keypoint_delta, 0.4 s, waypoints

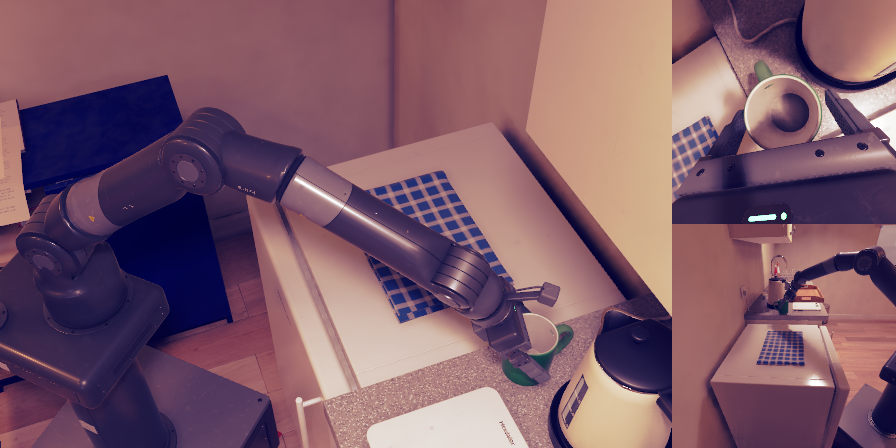R 256 1062 707, 56 82 4, 7 0 -100, 105. Camera 2038, -3 74 68, 100 5 0

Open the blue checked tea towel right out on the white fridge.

R465430519501504470476513520
